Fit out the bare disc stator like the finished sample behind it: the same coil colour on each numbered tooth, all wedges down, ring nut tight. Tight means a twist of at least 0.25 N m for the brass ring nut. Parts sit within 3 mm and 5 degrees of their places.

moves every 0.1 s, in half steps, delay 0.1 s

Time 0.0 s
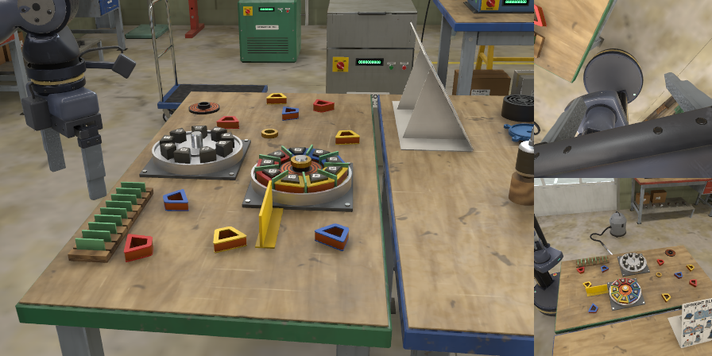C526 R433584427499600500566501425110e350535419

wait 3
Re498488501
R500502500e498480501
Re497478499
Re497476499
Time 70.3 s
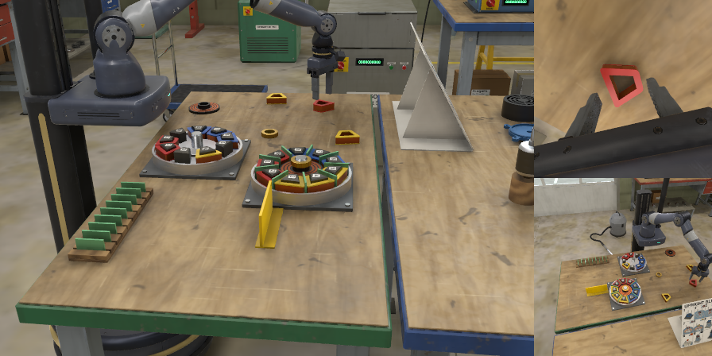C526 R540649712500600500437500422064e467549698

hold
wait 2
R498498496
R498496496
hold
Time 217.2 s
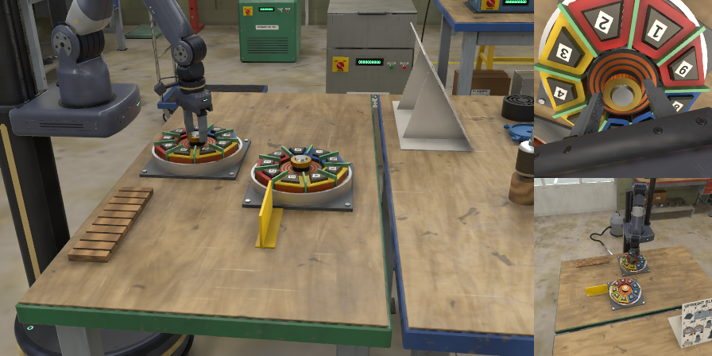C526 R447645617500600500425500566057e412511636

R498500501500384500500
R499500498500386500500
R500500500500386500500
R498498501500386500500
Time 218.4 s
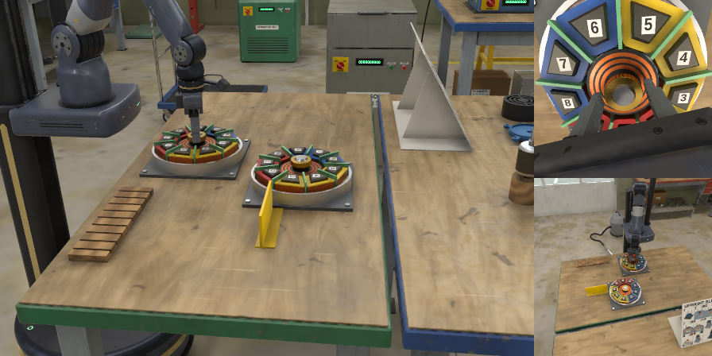C526 R447645617500600500532500405057e412511636

R498500501498384501500
R498498501498386501500
R500498500500386500500
R499498498500384500500
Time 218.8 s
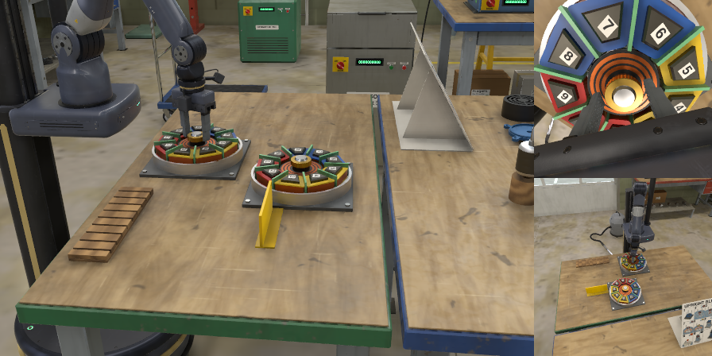C526 R447645617500600500593500464057e412511636

R497500499500394500500
R498500501500434500500
R500500500500476500500
hold
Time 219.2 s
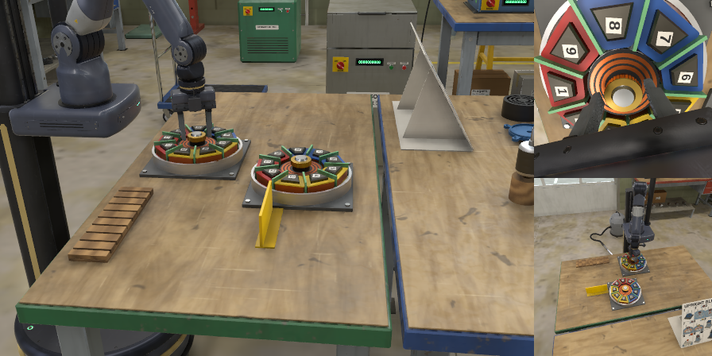C526 R447645617500600500597500523057e412511636

hold
R498498501499550498477
R498498501499598498500
R498500501500612500500
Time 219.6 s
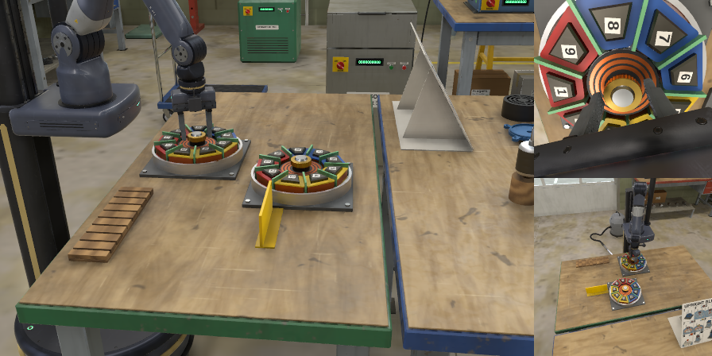C526 R447645617500600500600500499057e412511636

R498500501502614499500
R500500500502616499500
R499500498502614499500
R497500499501616502500
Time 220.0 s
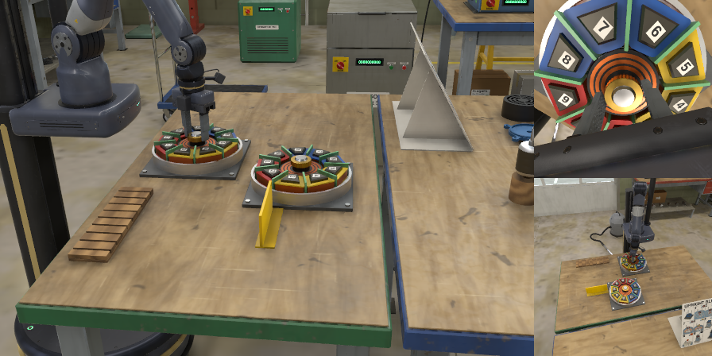C526 R448645617501600500565500424049e412511636

R496500502501616502500
R496500502502616499500
R496500502502616499500
R496500502502614499500
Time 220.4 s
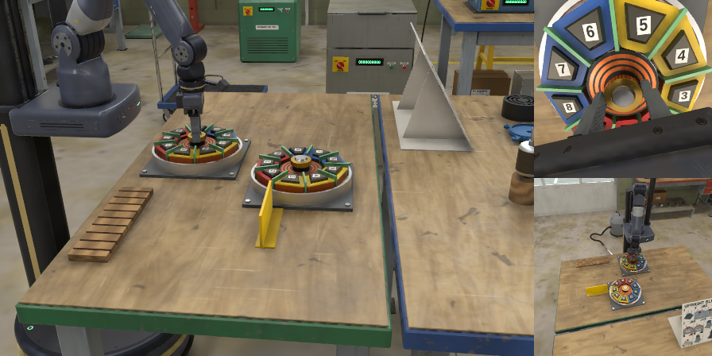C526 R448645617500600499483499401049e412511636

R496500502502616499500
R497500503502616499500
R497500503504614498500
R497500503504616498500
